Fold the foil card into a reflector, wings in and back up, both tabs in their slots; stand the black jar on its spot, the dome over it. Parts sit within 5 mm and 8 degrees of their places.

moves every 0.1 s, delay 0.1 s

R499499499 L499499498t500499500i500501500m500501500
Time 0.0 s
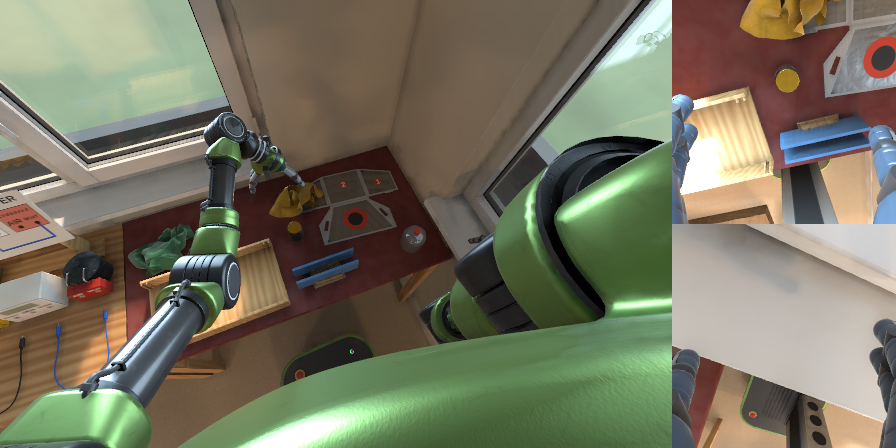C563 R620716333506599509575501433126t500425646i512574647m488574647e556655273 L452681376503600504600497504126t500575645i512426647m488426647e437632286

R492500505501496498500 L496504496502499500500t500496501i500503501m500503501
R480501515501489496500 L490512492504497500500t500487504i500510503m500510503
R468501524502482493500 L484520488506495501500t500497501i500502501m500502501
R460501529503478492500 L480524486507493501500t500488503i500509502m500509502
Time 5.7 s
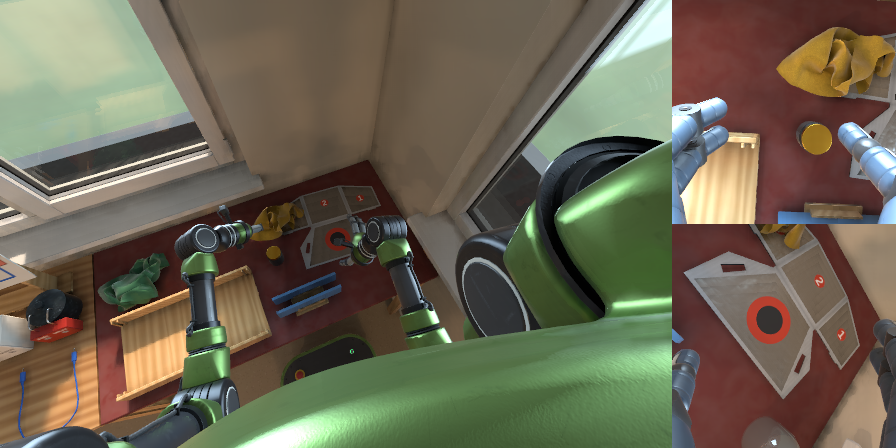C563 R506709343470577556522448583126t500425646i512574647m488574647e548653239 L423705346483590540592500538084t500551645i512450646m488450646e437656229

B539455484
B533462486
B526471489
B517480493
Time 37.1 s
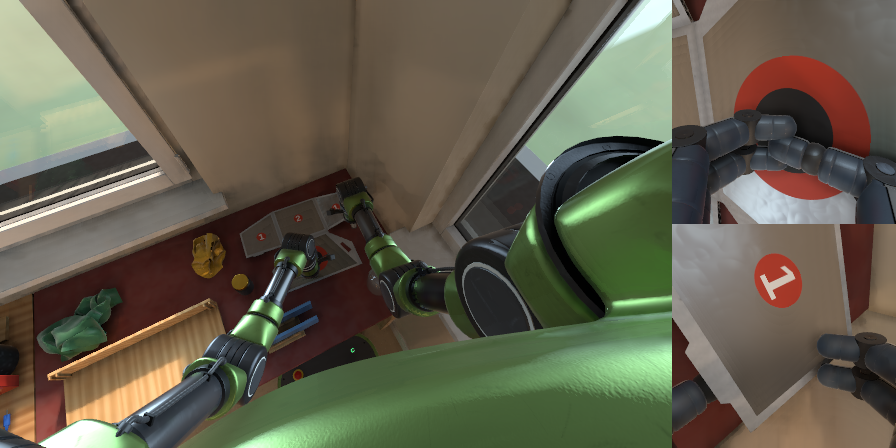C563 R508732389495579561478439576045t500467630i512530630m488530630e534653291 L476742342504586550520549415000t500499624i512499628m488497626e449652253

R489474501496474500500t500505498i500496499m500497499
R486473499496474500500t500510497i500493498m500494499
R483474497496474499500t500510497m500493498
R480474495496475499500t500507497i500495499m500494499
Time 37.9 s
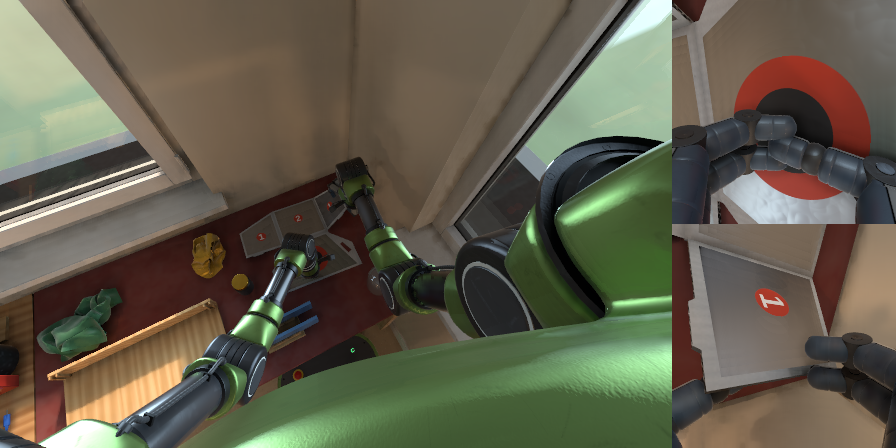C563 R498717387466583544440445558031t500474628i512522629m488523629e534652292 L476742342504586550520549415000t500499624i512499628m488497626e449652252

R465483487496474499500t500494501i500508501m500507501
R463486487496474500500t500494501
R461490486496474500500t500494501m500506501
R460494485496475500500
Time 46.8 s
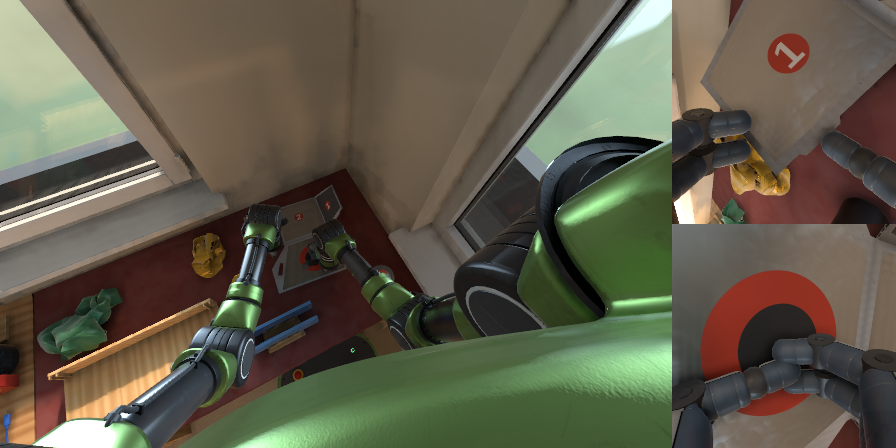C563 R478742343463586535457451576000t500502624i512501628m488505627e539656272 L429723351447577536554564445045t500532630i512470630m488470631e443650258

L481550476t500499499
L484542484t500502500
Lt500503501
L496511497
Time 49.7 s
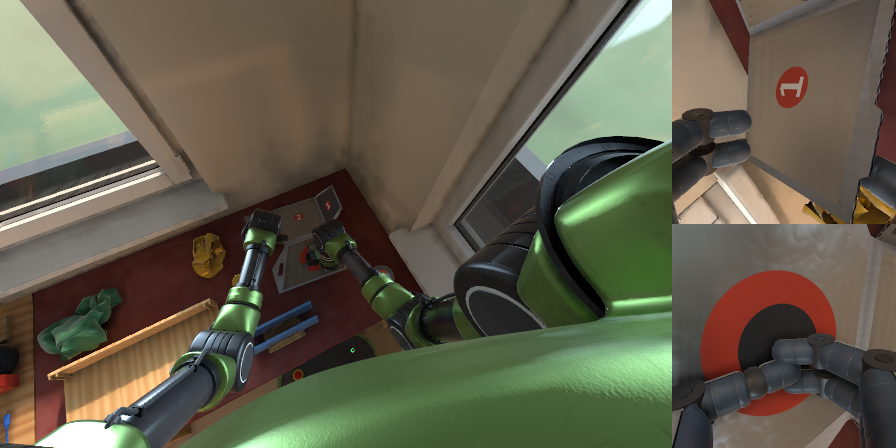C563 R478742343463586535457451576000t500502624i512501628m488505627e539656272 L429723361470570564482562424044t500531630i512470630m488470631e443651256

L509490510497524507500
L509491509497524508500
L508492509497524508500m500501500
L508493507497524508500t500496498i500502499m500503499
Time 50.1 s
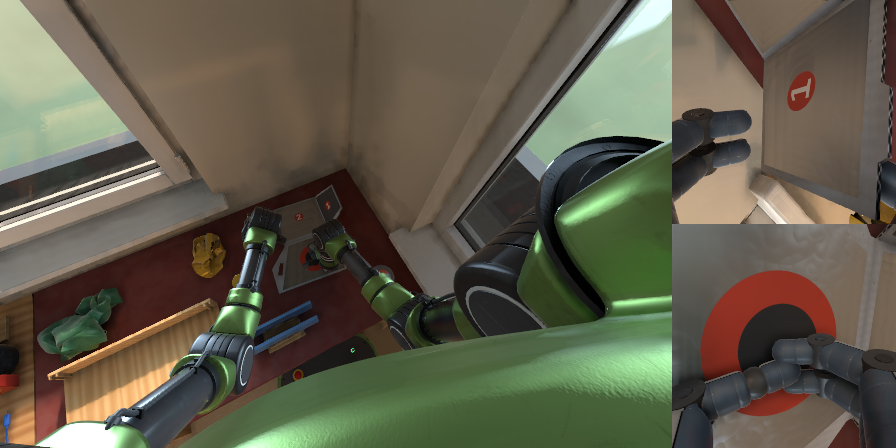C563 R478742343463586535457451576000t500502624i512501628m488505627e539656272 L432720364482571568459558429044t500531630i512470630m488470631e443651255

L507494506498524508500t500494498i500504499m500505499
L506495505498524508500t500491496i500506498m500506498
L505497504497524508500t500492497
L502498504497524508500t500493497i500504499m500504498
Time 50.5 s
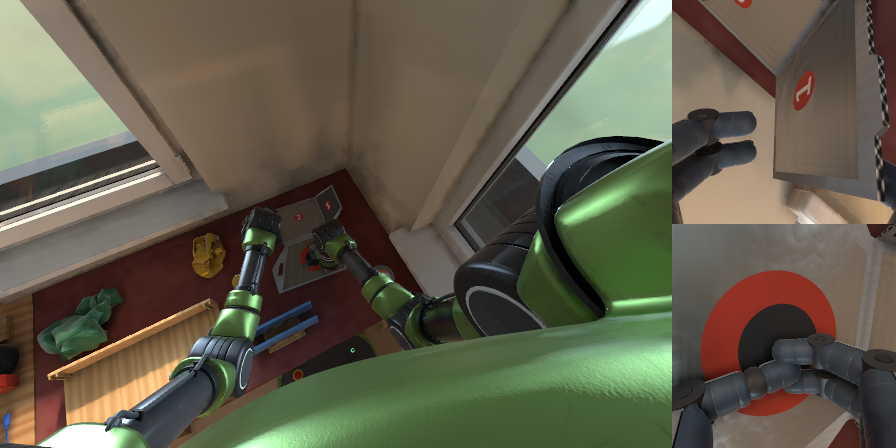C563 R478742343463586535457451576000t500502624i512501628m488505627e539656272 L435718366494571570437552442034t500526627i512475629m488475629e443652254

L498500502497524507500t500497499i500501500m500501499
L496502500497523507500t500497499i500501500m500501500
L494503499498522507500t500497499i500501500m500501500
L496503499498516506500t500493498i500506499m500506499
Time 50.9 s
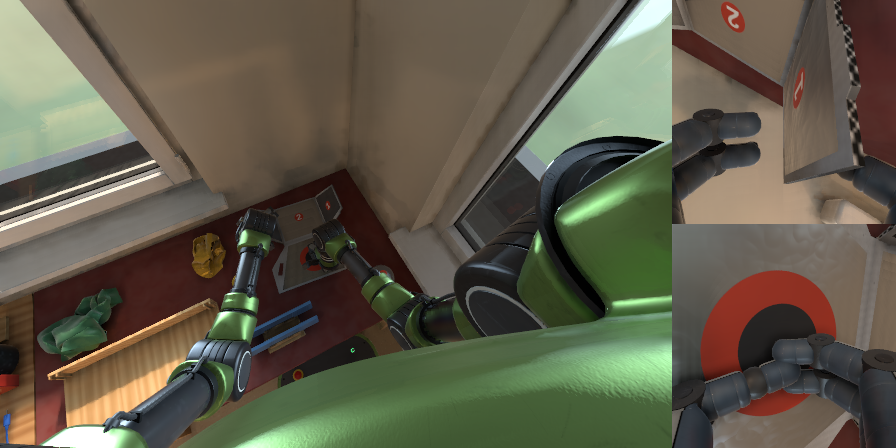C563 R478742343463586535457451576000t500502624i512501628m488505627e539656272 L434718367506574567421544458028t500522626i512477628m488477628e442652252

L497502500499510504500i500506499
L499501500t500494499i500506499m500505499
Lt500496500i500504500m500503500
Lt500496500i500503500m500503500
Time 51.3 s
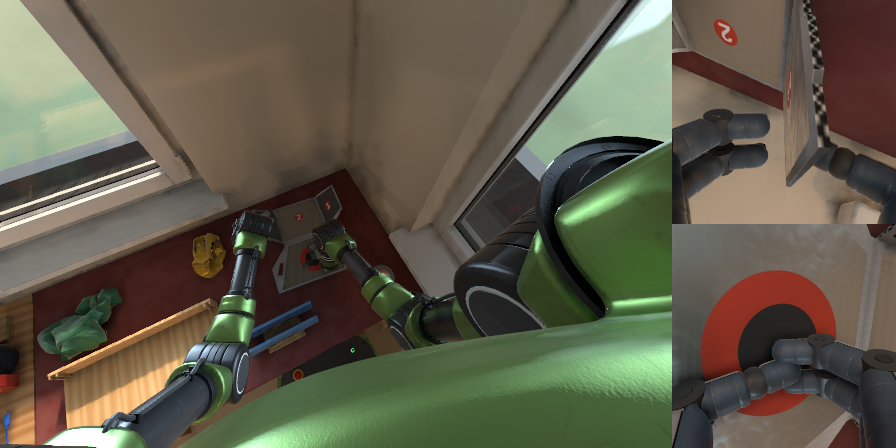C563 R478742343463586535457451576000t500502624i512501628m488505627e539656272 L434718366510575566415540467016t500516625i512483628m488483627e441652251

Li500503500m500503500
Lt500495499i500504500m500505500
Lt500494499i500504500
Li500504500m500504500
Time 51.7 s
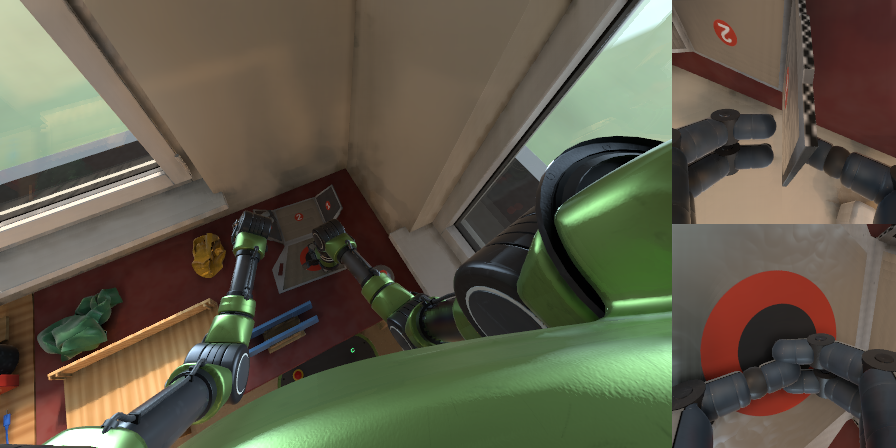C563 R478742343463586535457451576000t500502624i512501628m488505627e539656272 L434718366510575566415540467009t500513625i512487628m488487628e441652251

Lt500495498i500504499m500504499
Lt500495498i500504499m500504499
Li500504500m500504500
Lt500496499
L501499500t500495499i500504500m500504500
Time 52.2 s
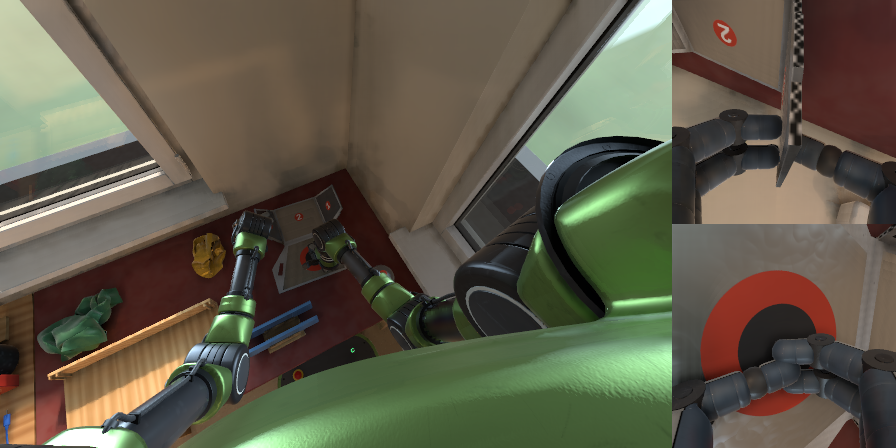C563 R478742343463586535457451576000t500502624i512501628m488505627e539656272 L434718366510575566415540467001t500509625i512491627m488491627e441652251

L503497495501502500500i500504499m500504499
L506494488502505501500t500494497
L510491477504509503500t500493497i500505498m500505498
L513490468505512505500
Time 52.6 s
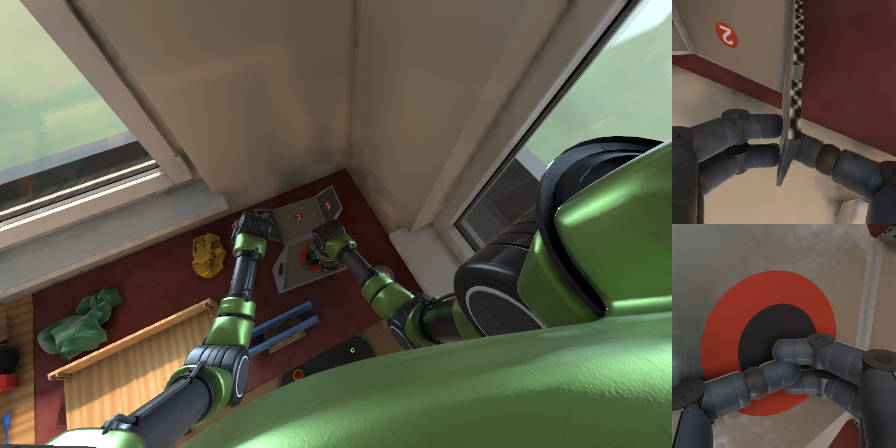C563 R478742343463586535457451576000t500502624i512501628m488505627e539656272 L434718365511574566414541469000t500509626i512492629m488492629e441653249

L516492461505514507500i500506497
L517497457505515508500t500493496m500506498
L518503454505514510500t500492495
L518508454504513512500i500506496
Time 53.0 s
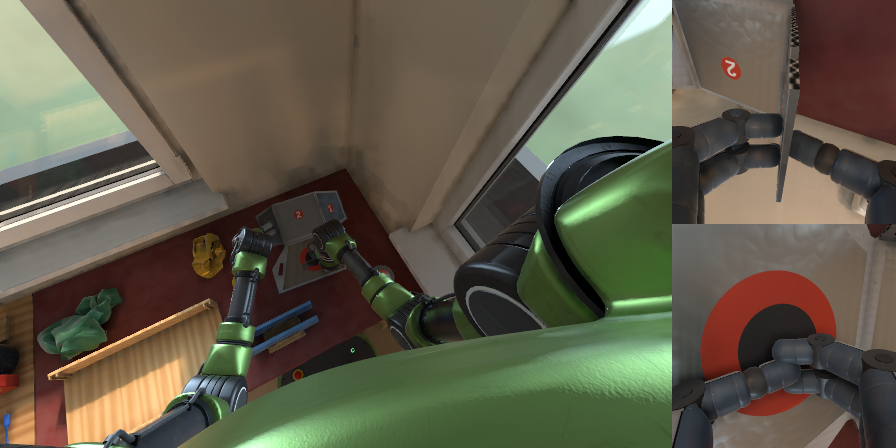C563 R478742343463586535457451576000t500502624i512501628m488505627e539656272 L438714355516571568408536483000t500508627i512492630m488492628e441656235

L517514455503512513500
L516519459503511514500
L515523463503509514500
L513526466502508515500
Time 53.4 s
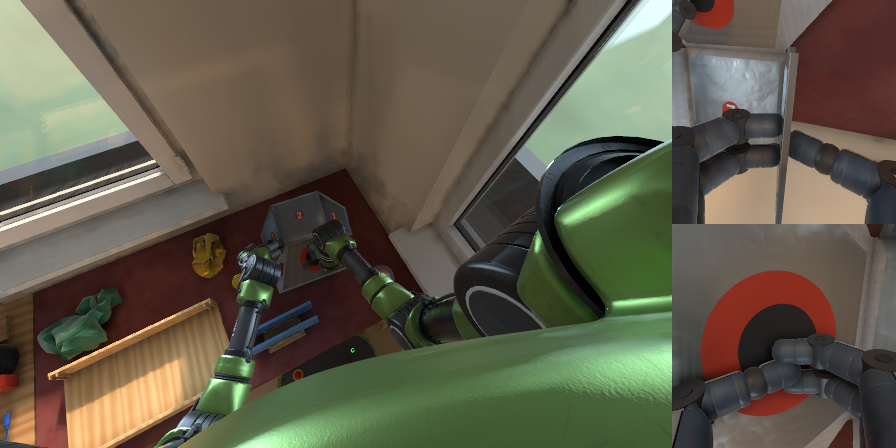C563 R478742343463586535457451576000t500502624i512502628m488505627e539656273 L443717342516570569403525497000t500508627i512492630m488492629e440656221

Rt500509493m500488495 L512527471502506514500
L510527476501504513500
L507525482501502511500
L505523486500501510500
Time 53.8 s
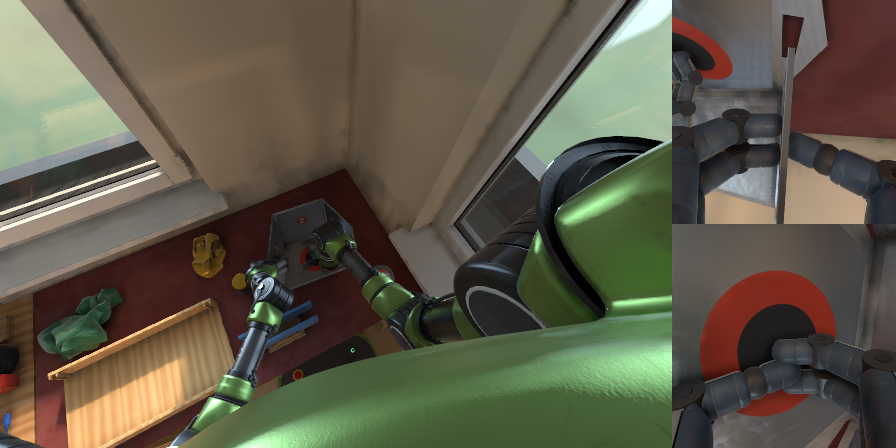C563 R478742343463586534457451576000t500502624i512502628m488504627e539656273 L447724333510570570401510504000t500507626i512492630m488492629e438656214

L504520491500501507500
L503517494500501505500
L501515497500502503500t500494497i500507495
L499514499
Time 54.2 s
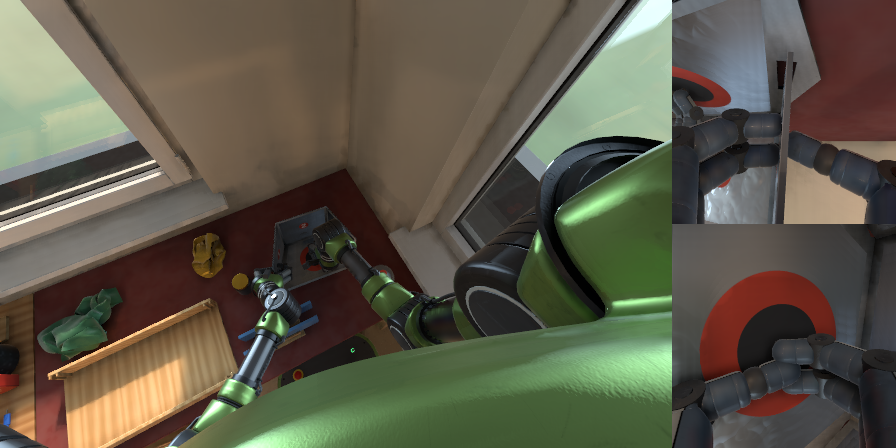C563 R478743343463586534457451576000t500502624i512502628m488504627e539656273 L448729329505570571400502505000t500507626i512492630m488492629e437655214

L498512501499502501500
hold
hold
hold
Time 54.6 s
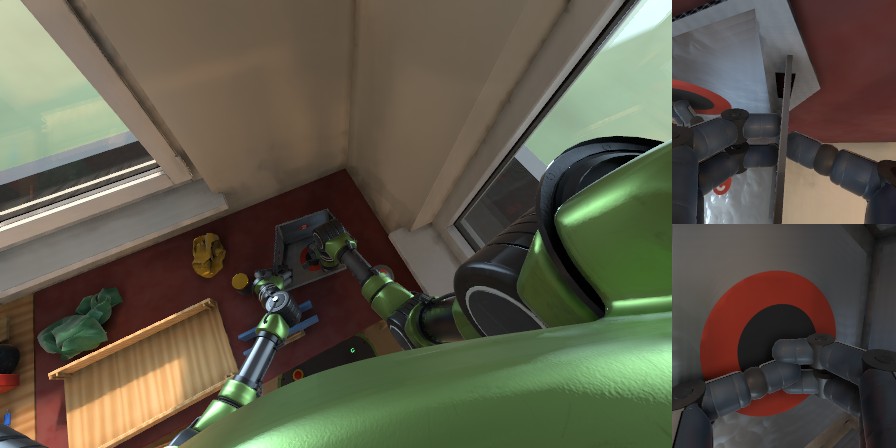C563 R478743344463586535457451576000t500502624i512502628m488504627e538656273 L448731329505570571400500507000t500507626i512491629m488492629e437656215

L498508501
hold
Lt500496499i500506497m500505499
Lt500499500i500502499m500502500
Lt500501500i500499500m500499500
Lt500502500i500498500m500498500
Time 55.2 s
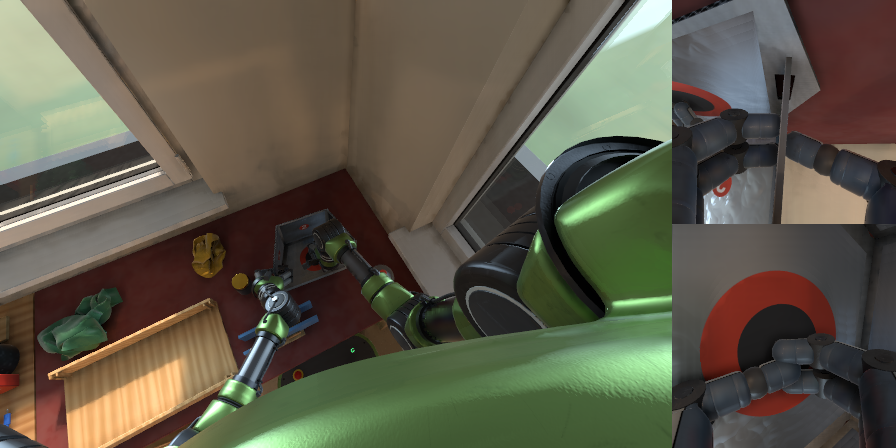C563 R478742344463586534457451576000t500502624i512502628m488504627e539656273 L448732328506570571400500508000t500508626i512491629m488491629e437656215

Lt500503500i500497500m500497500
Lt500504500i500496500m500496500
Lt500512502i500488501m500488501
Lt500512503
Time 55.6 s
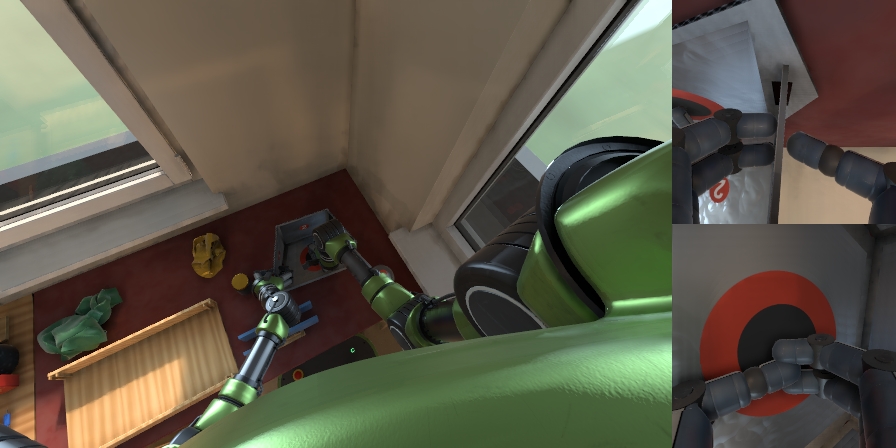C563 R478742343463586534457451576000t500502624i512501628m488504627e539656273 L448733328505571570400500507008t500512626i512486629m488487629e437656215

Lt500510503
Li500497500
R502510498 L500498499t500503501i500499500
R501493500 L499483490m500499500
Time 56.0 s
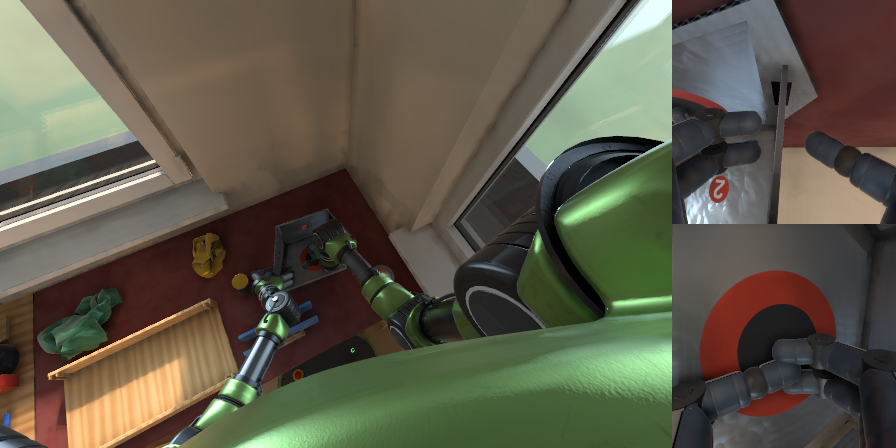C563 R478742343463586534457451576000t500502624i512501628m488504627e539656273 L448733328505571571400500507029t500523629i512477630m488477630e437656215

R501472501t500508494i500492495m500489496 L498465479t500505500i500496500m500496500
R505452501t500503497i500497497m500494498 L496448471m500496500
R510435501504499502500t500496502i500502501m500500501 L494439469498501501500
R517432497504499500500t500483505i500514503m500513503 L488435475495501501500t500510505i500490505m500490505
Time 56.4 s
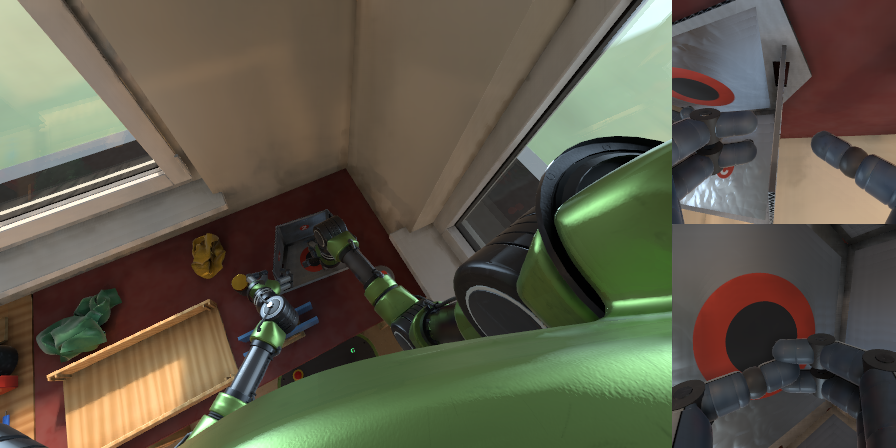C563 R479734342461585535457449575000t500501625i512502628m488503628e541656268 L447723321505571570400500507037t500528630i512474630m488474631e435654206

R521432497504499499500t500490505i500506502m500506502 L480435483491502501500t500507505i500495501m500495501
R526435497503500498500t500485503i500512501m500512501 L466446490488503501500t500510508i500490508m500490508
R533439498502500498500t500495501i500504500m500504500 L453462494486504502500t500510511i500487513m500487513
R543448497503500498500t500489500i500511500m500511500 L446490494485504502500i500488512m500488512
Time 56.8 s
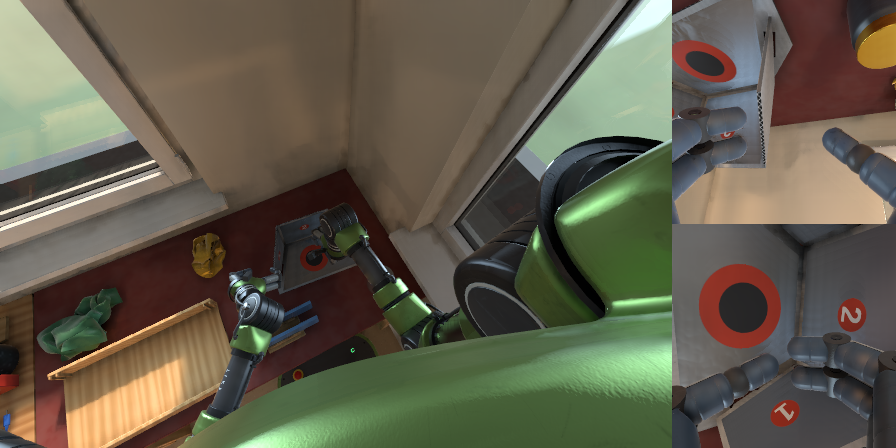C563 R485714343462584538457447573010t500486629i512513630m488513630e545656263 L440704317506577563400500510057t500538637i512464637m488464637e433652197

R552458496503500498500t500484500i500517500m500516500 L446515494485503502500t500507506m500493506
R561471494503500498500t500478508i500522508m500522508 L455539494486503502500i500498502m500498502
R566483494503500498500m500516508 L465551495487503502500
R570492494503500497500i500510506m500510506 L478542497490502502500
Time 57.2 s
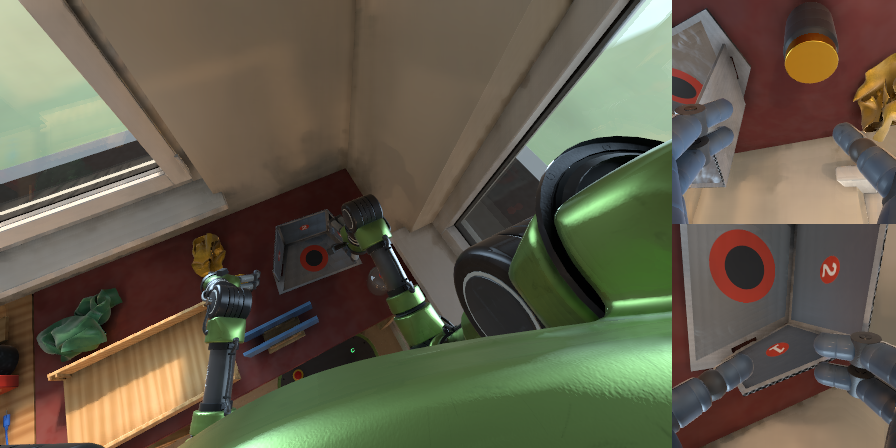C563 R501701342463584541456446571048t500467634i512532635m488532635e548655255 L424709314507586550401500514076t500547645i512454646m488454646e441652198

R571497494 L489526498
R571499494502500497500
R568500494502500497500
R550501494
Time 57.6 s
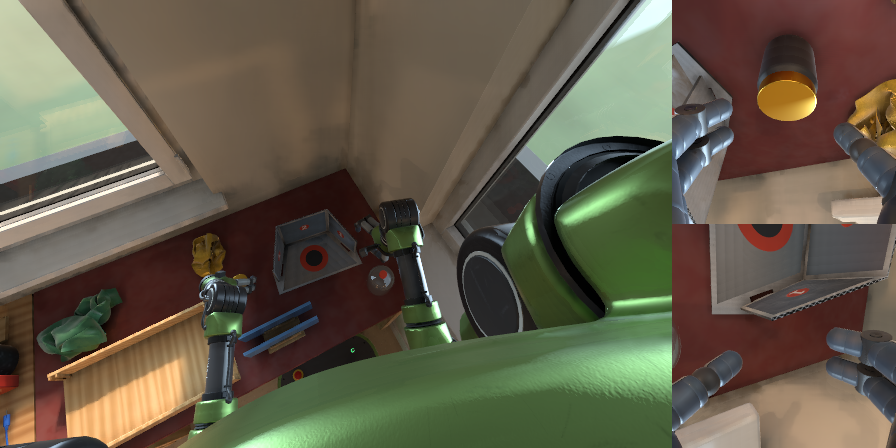C563 R522700340464583543454445570059t500461637i512538639m488538639e547654245 L420717314507590543401500515076t500547645i512454647m488454647e443654202

R530501495
R513500497
hold
hold
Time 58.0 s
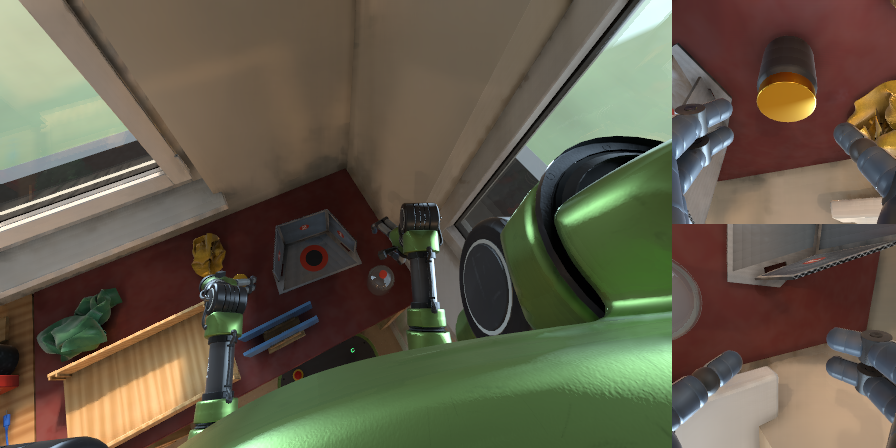C563 R532700340466583543453445569059t500461637i512538639m488538639e543653242 L420717314507590543401500515076t500547645i512454647m488454647e443654202

hold
hold
hold
L500500498
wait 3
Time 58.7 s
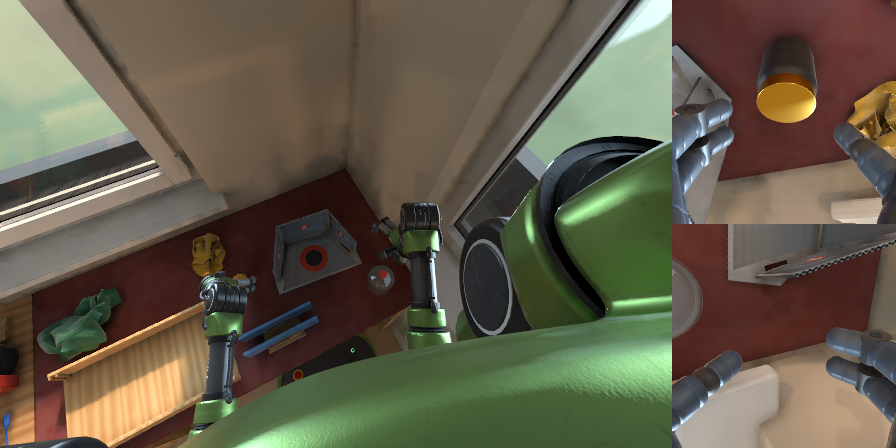C563 R532700339466583543453445569059t500461637i512538639m488538639e543653242 L420718314507590543401500515076t500547645i512454647m488454647e443654202

L500511502
L500522505t500499500i500501500
L501532506t500495500i500504500m500503500
L501534506t500496498i500503499m500503499
L501532503t500496500i500502500m500502500
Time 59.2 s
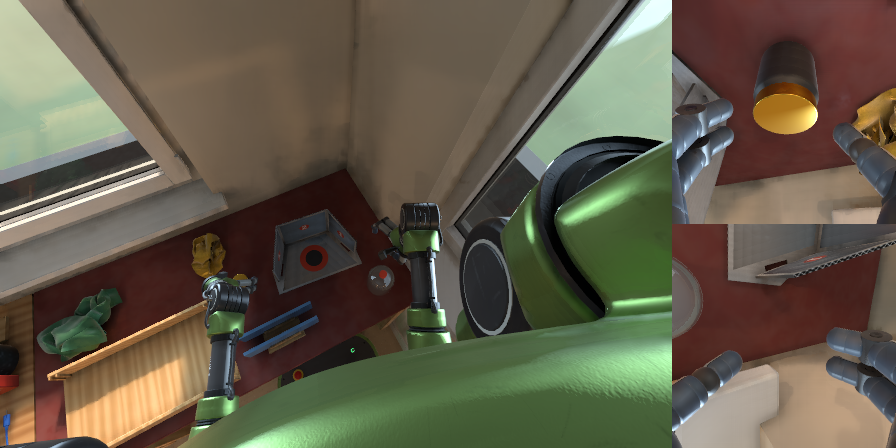C563 R532700340466583543453445569059t500461637i512538639m488538639e543653242 L420723315507590543401500515074t500546645i512455647m488454647e443654204

L500526501t500493498i500505500m500505500
L500517500t500498500i500502500m500502500
Lt500495499i500505499m500505499
Lt500492499i500507499m500508499
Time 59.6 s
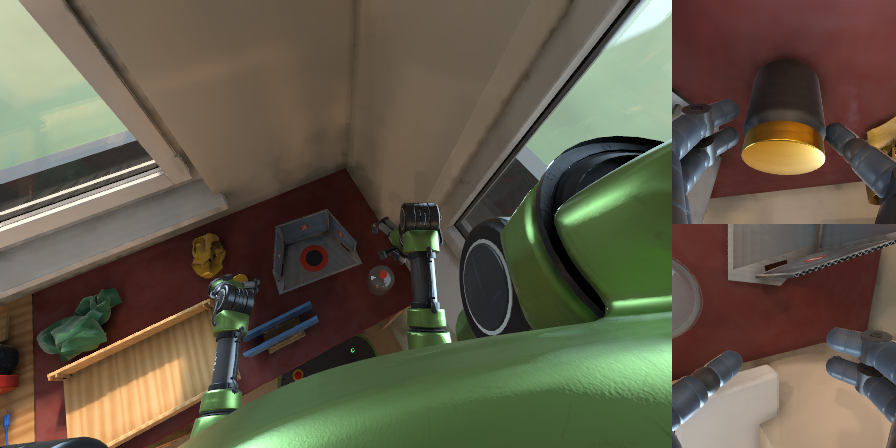C563 R532700339466583543453445569059t500461637i512538639m488538639e543653242 L420731316507590543401500515063t500539644i512459646m488459646e442655207

Lt500502496i500500495m500500495
Lt500496486i500506485m500506485
Lt500504497i500506486m500506486
Lt500507504i500508491m500508491
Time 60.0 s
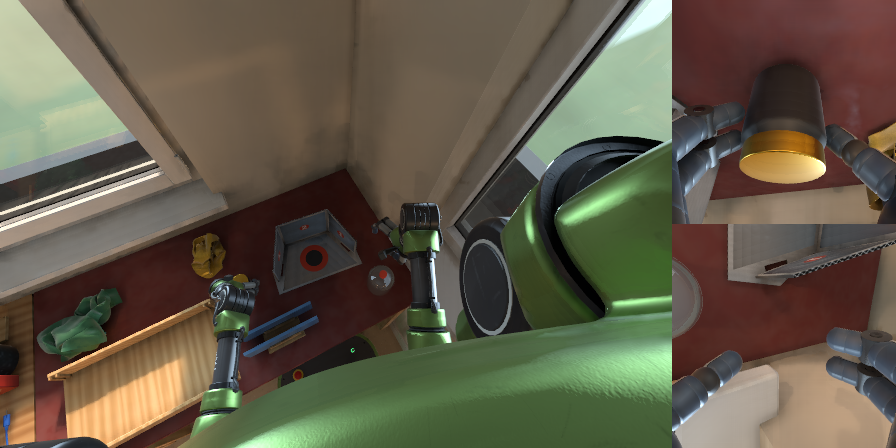C563 R532700339466583543453445569059t500461637i512538639m488538639e543653242 L420732316507590543401500515055t500536638i512465640m488465640e442655207

Lt500499501i500497504m500496504
Lt500492497i500498506m500498506
Lt500486492i500502502m500502502
Lt500490495m500505499
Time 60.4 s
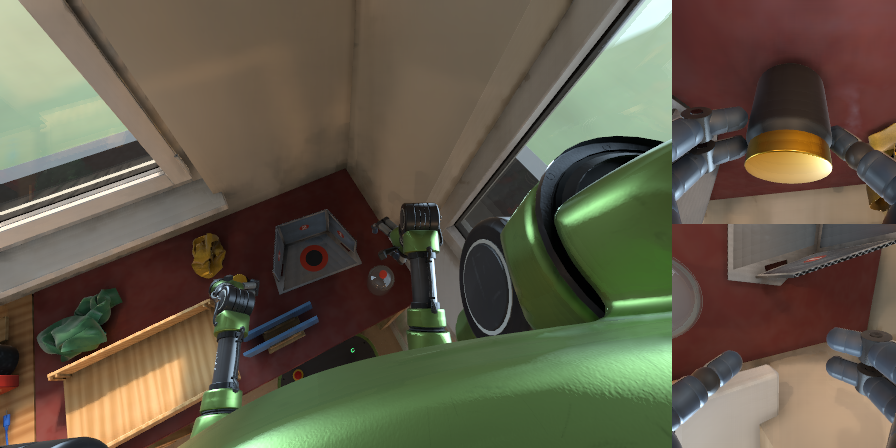C563 R532700339466583543453445569059t500461637i512538639m488538639e543653242 L420732316506590543401500515053t500536638i512466636m488466636e442655207

Lt500494497i500506498
Li500507498
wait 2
L499485495m500503499
L500471490
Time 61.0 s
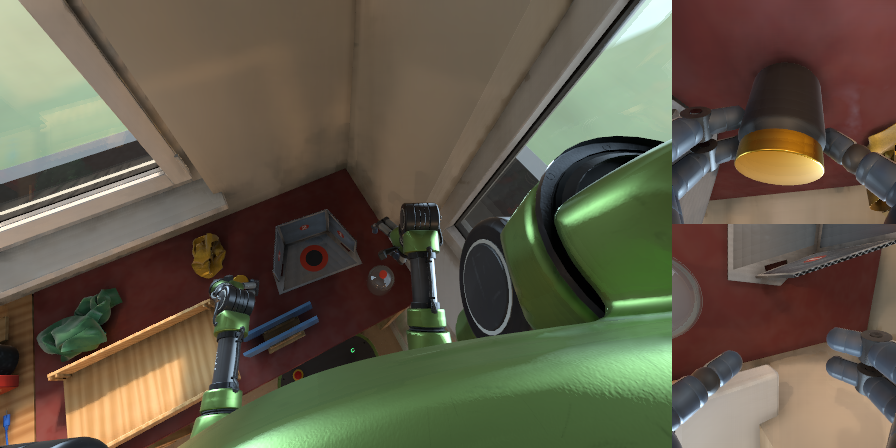C563 R532700339466583543453445569059t500461637i512538639m488538639e543653242 L420732316507590543401500515048t500532634i512466636m488468636e442655207

L512460484
L529457481
L547462482t500495498i500507498m500502499
L559468485
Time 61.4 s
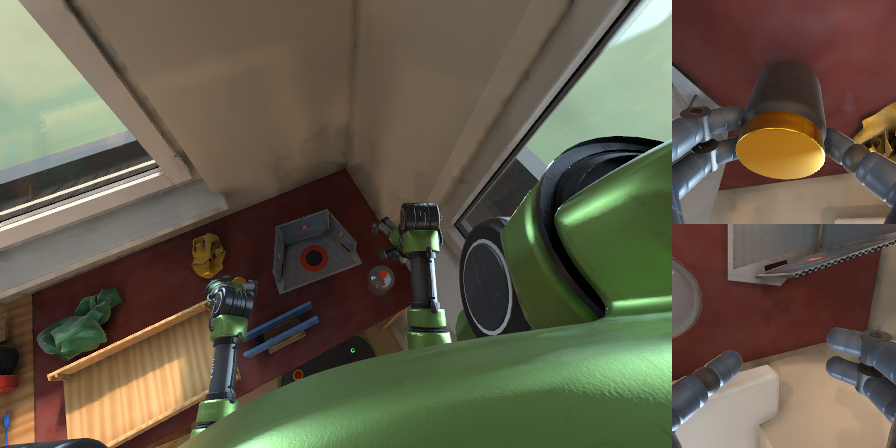C563 R532700339466583543453445569059t500461637i512538639m488538639e543653242 L423723312506590543401500515047t500532634i512466636m488470635e442653201

L567477488i500507497m500501499
L571485489
L572491493
L572495498m500501499
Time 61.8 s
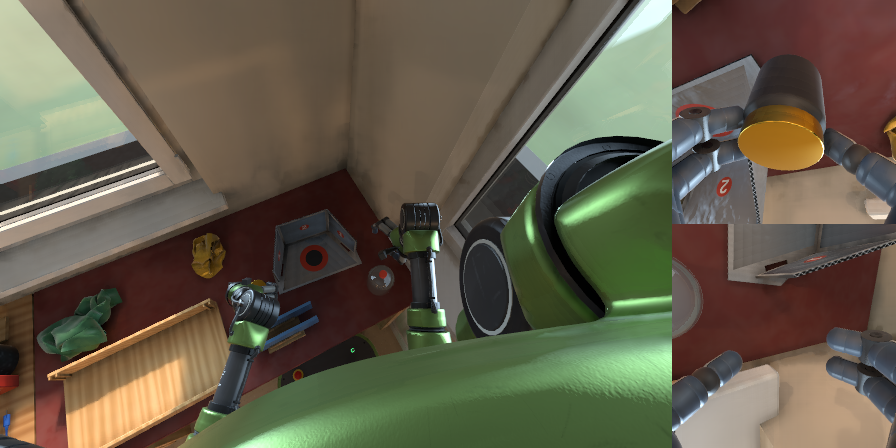C563 R532700340466583543453445569059t500461637i512538639m488538639e543653242 L442715308506590544401499514046t500532634i512466635m488471634e434652199

L569498511
L564499527
L553500544
L543501556
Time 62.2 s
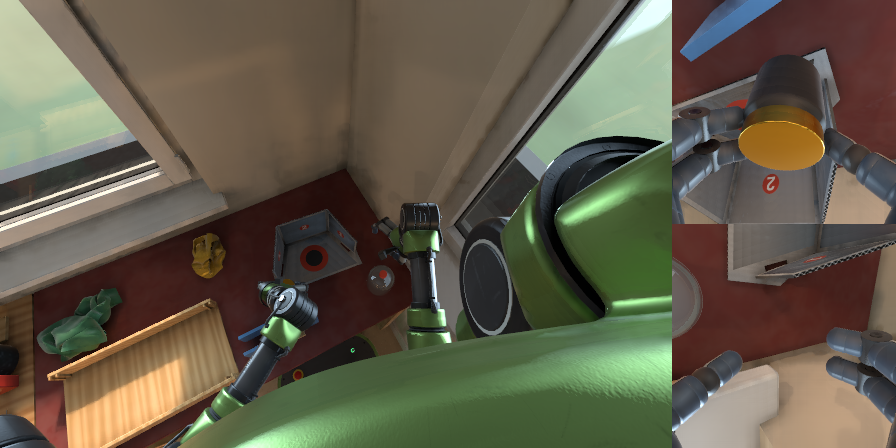C563 R532700340466583543453445569059t500461637i512538639m488538639e543653242 L462714310506590544401499514046t500532634i512466635m488471634e432655210

L533506562i500508497
L526513564
L518525560
L511535552
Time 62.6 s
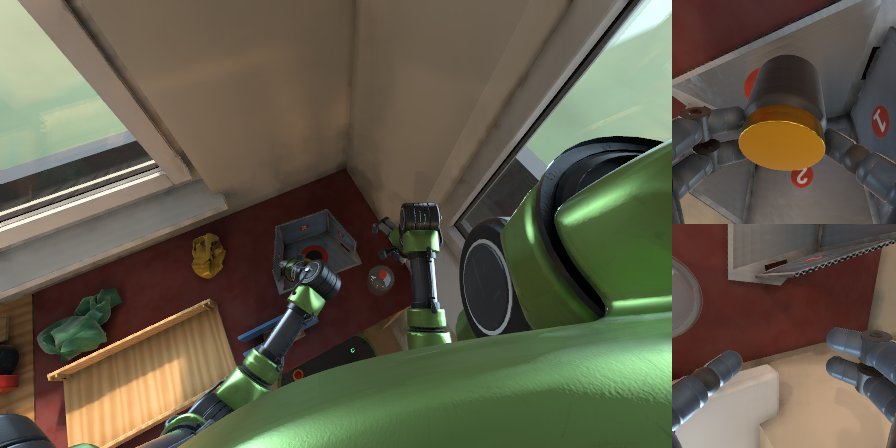C563 R532700339466583543453445569059t500461637i512538639m488538639e542653241 L474716328506590543401500515046t500532634i512466635m488472634e443656228

L506530535
R500499498501500500500
hold
L500501500
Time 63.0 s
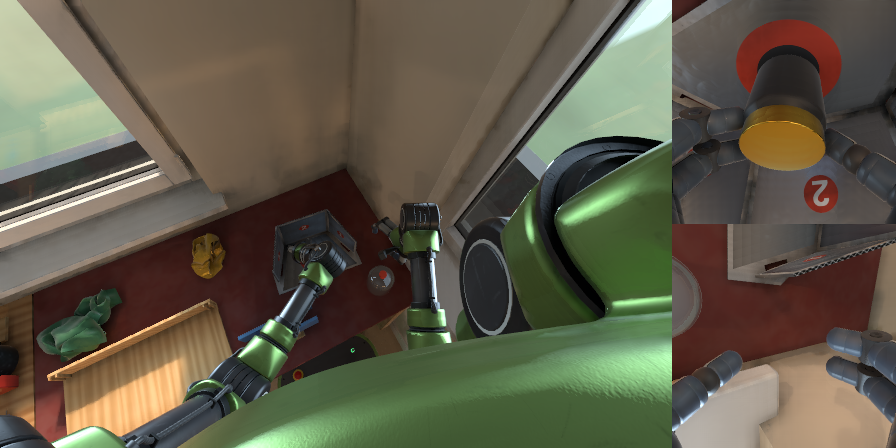C563 R532700339466583543453445569059t500461637i512538639m488538639e542653241 L477725341506590543401500515046t500532634i512467635m488472633e450654241

hold
hold
L498506500
L497511501t500496498i500507498m500502499
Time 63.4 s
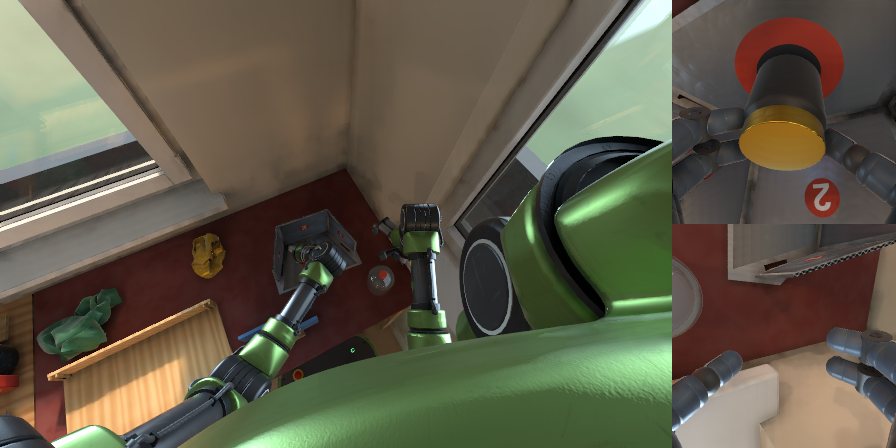C563 R532700339466583544453444569059t500461637i512538639m488538639e542653241 L477726342506590543401500515046t500532634i512467635m488472633e451654242

L497515501
L498513500
L499510499t500493495i500509494m500503495
L499509497i500508495
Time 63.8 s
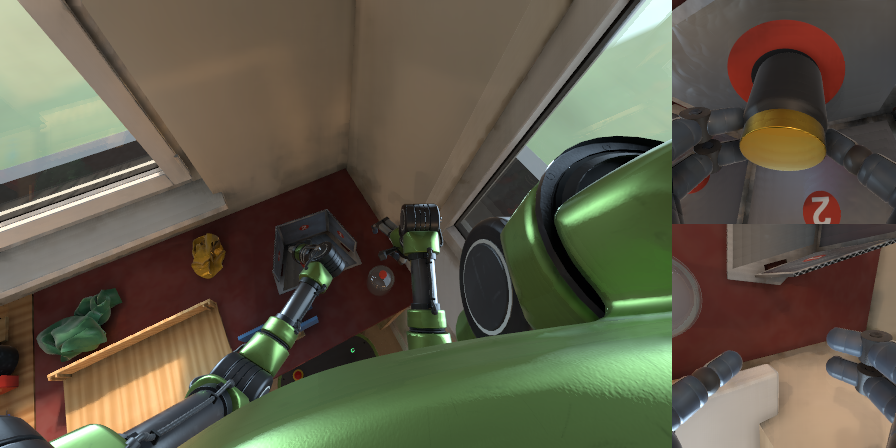C563 R532700339466583544453444569059t500461637i512538639m488538639e542653241 L477729343507590544401500515046t500533633i512467634m488472633e451654243

Lt500492495
Li500507498
hold
hold
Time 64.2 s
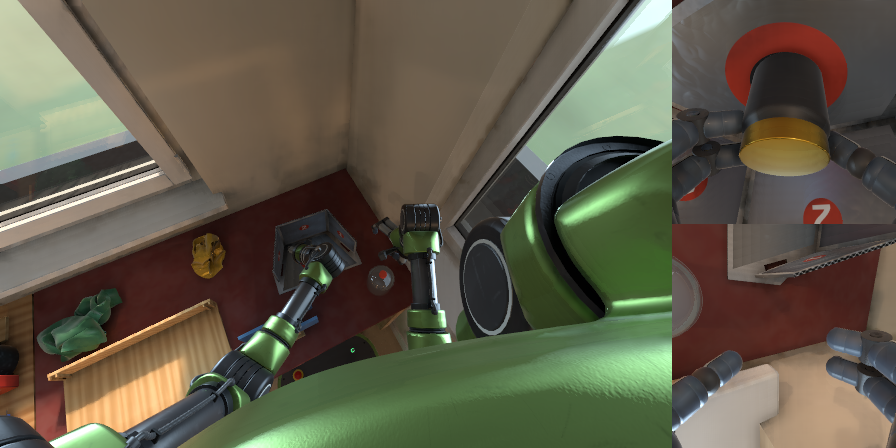C563 R532700339466583544453444569059t500461637i512538639m488538639e542653241 L477731343507590544401500515045t500533630i512468630m488473629e451653244

L499499498
L500496499
hold
L501499500
R500499499 L501502500
